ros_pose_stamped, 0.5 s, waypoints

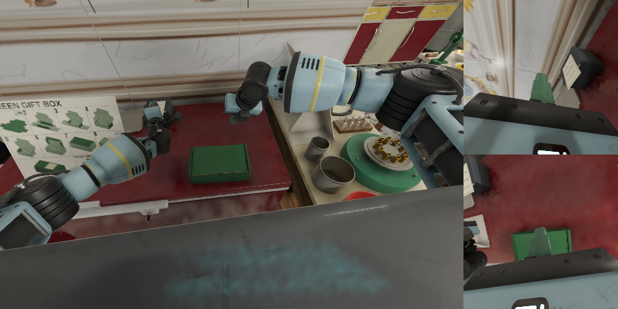R 571 -86 190, 38 23 -90, 2 -97 -24, 0. L 715 214 183, 98 21 0, 0 0 -100, 0. Base. Head -8 52. Camera 92 -11 609, 61 -9 -79, -14 -99 0
right_pose: {position: {x: 0.5711, y: -0.0855, z: 0.1895}, orientation: {x: -0.973, y: 0.015, z: -0.194, w: 0.120}}
right_gripper: {position: 0.0000}
left_pose: {position: {x: 0.7153, y: 0.2140, z: 0.1829}, orientation: {x: -0.549, y: 0.444, z: -0.444, w: 0.552}}
left_gripper: {position: 0.0000}
base: {forward: 0.0000, left: 0.0000, turn_left: 0.000}
head: {pan: -0.142, tilt: 0.909}

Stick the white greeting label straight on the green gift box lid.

right_pose: {position: {x: 0.5712, y: -0.0850, z: 0.1923}, orientation: {x: -0.973, y: 0.014, z: -0.196, w: 0.120}}
left_pose: {position: {x: 0.7144, y: 0.2140, z: 0.1208}, orientation: {x: -0.553, y: 0.448, z: -0.440, w: 0.548}}
base: {forward: -0.0001, left: -0.0002, turn_left: 0.000}
